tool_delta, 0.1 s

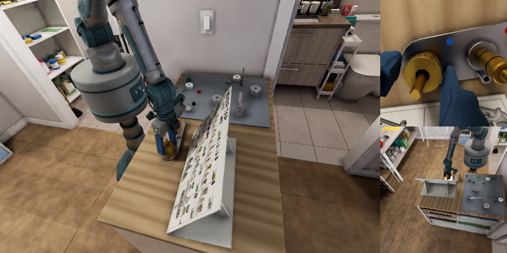R -118 568 490, 0 100 0, 60 0 80, 54. Base. Camera 615, -6 70 71, 100 8 0

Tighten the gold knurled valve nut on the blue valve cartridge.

R504500499500500481500
